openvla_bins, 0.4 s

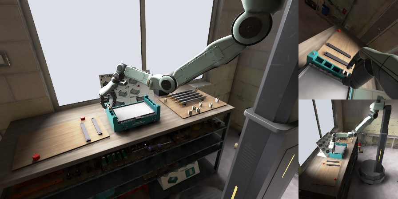R -270 42 1058, 2 88 47, -93 19 -30, 18, tips 19 30 149, 20 83 151, 8 52 89, -13 48 79. Base. Camera 633, -1 -90 -44

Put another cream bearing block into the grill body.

159 92 136 128 142 134 40 128 128 128 128 128 127 128 128 128 128 128 128 128 128 128
